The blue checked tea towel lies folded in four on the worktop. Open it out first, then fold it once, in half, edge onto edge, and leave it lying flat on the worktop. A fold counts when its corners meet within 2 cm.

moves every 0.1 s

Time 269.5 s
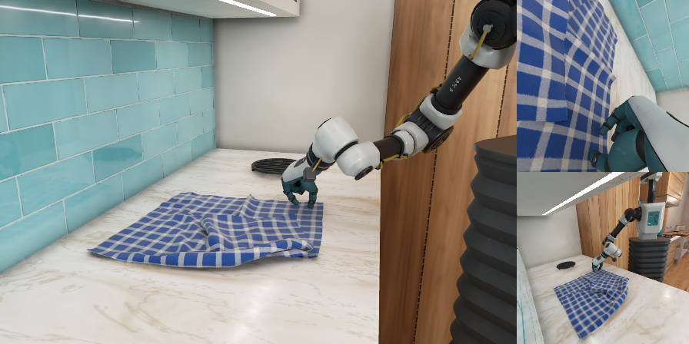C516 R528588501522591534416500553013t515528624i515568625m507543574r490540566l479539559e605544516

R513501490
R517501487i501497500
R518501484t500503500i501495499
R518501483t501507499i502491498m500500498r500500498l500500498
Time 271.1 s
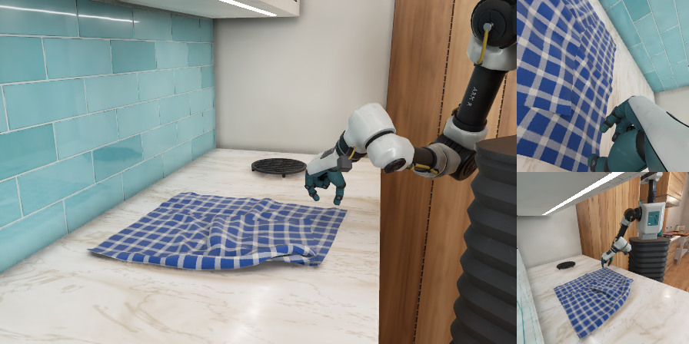C516 R538578485516594531414498550022t515521625i515573626m506544572r490541564l479539558e615556499

R466477485494496504500m500500502
R467482486494498501500
R473486488495500500500
R484491492
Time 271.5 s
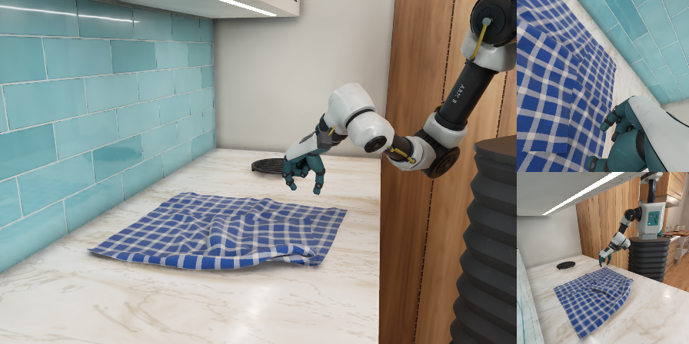C516 R525570480512596524412499547024t515519625i515574625m506543574r490540566l478540559e601555499

R494496496499500500500
hold
hold
R488499496500498501500t500499500i500501500
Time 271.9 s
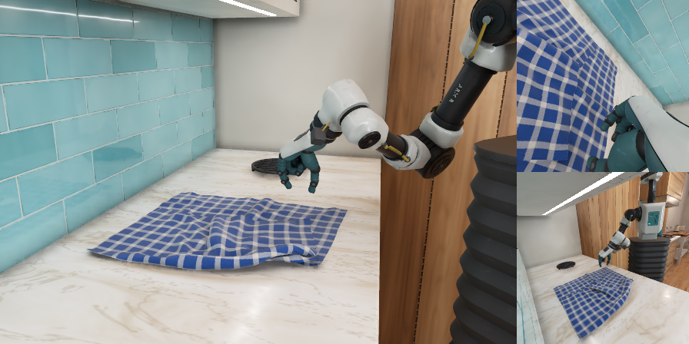C516 R523570479512597523412500547024t515519625i515574625m506543574r490540566l478540559e599555498

R473499494500495501500
R459499491500492502500
R451499490501491502500
R447501490500490502500
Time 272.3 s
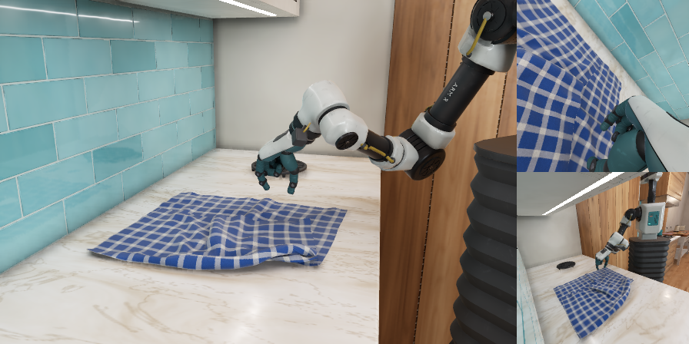C516 R508570477509597524408498539026t515519625i515575625m506543574r490540566l478540559e590555493

R446502491499490502500
R447506493499490502500
R450511495500490502500
R457517497500491502500
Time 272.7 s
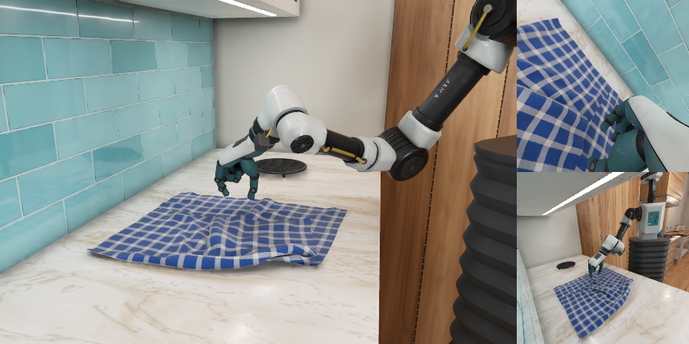C516 R487573475504597524404498526026t515519625i515575625m506543574r490540566l478540559e578552485

R466520499499492501500
R478523500499494500500
R489523500500495500500
R496521499501496499500
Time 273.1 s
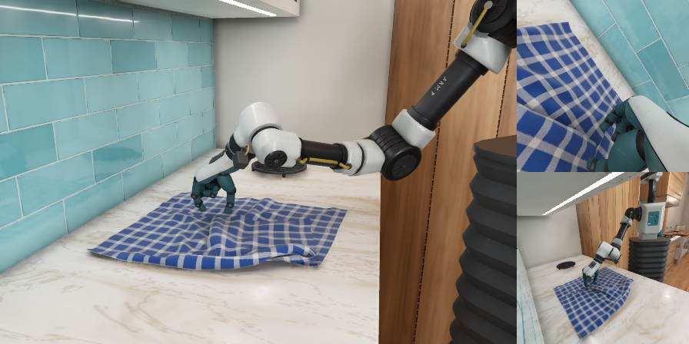C516 R476582475503597524402498517026t515519625i515575625m506543574r490540566l478540559e574551482

R500516499500497499500
R501508499
hold
R501499500
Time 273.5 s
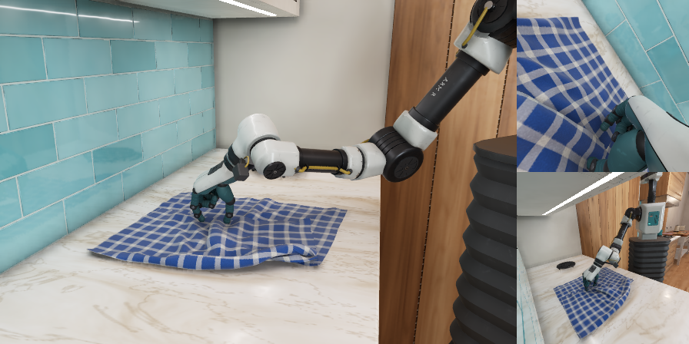C516 R476587474503597524401499515026t515519625i515575625m506543574r490540566l478540559e575552481

Rt500501500
Rt501507499i501495500m500500499
Rt501503500i500497500m499500500
Rt501508499i501494499m500500499
Rt500502500i499497500m500500501
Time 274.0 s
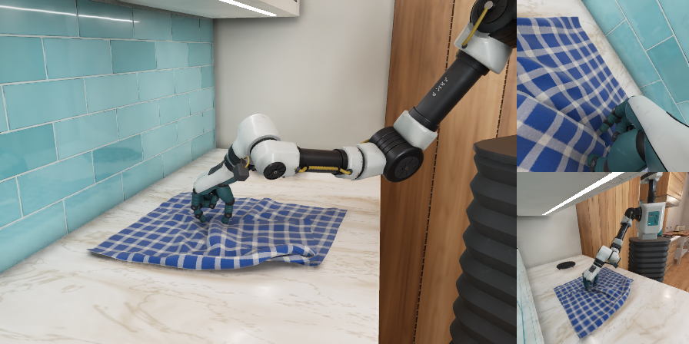C516 R476587475503597524401499515019t515523624i516571625m506543574r490540566l478540559e575552481

Rt500504499i500496499m501500500
Rt499499501i499500501m500500501
Rt500506499i500495499m500500499
Rt501513497i501488497m500500497r500500497l501500498
Rt501515496i502486496
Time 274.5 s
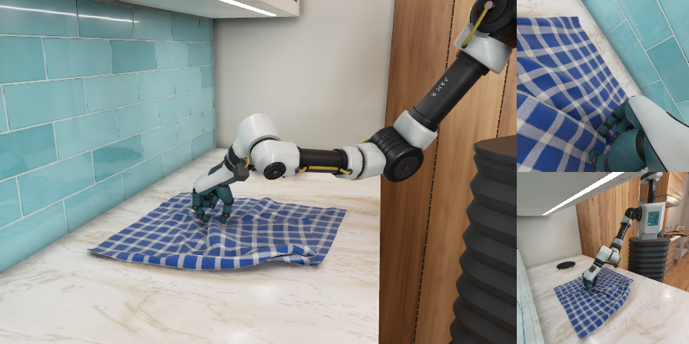C516 R476587475503597524401499515012t515528624i515567625m506543573r490540566l478540559e575552481

Rt501511497m500500497r500500497l501500497
Rt501508498i501493499m500500497r500500497
Rt501506498i501494499m500500497l500500498
Rt501509498i501492498m500500497r500500497l500500498
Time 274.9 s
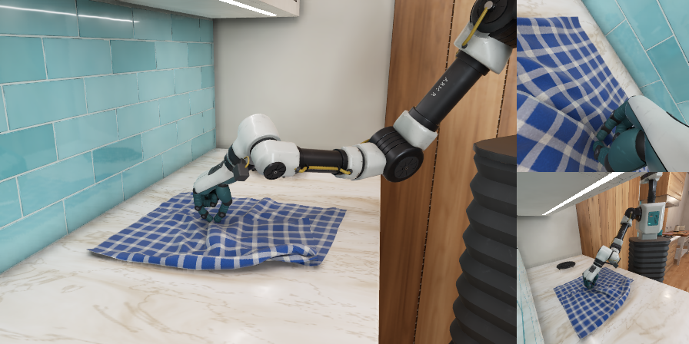C516 R476587475503597524401499515000t516540621i517555622m507543569r490540561l479540555e575552481

Rt501510497i501491497m500500497l500501498
Rt501511497i501490497m500500497r500501497l500501498
Rt501511496i502489496m500500497l500501498
Rt501512496i502488496m500501498r500501498l500501498
